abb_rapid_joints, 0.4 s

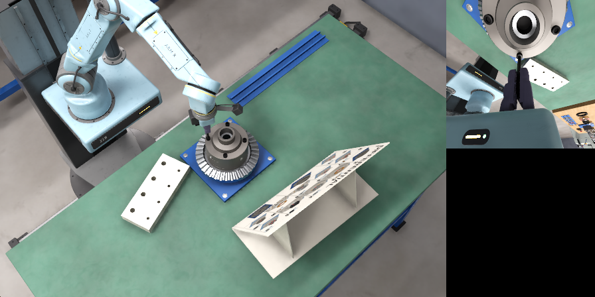R joints -45 26 -37 98 -142 -72 -42, 524 158 188, 0 0 -100, 91 -42 0, 5. Torso joints 490. Base. Camera 1176 -290 1453, -39 30 -87, 66 75 -4
MoveAbsJ [-45.4,26.2,-37.1,98.1,-142.0,-72.3,-42.5], vmax, fine, tool0;
g_MoveTo 5.3;
Set_torso [490.1];
Set_base [0.0,0.0,0.0];

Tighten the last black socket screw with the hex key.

MoveAbsJ [-49.7,27.8,-43.5,98.6,-138.1,-73.2,-13.9], vmax, fine, tool0;
g_MoveTo 0.0;
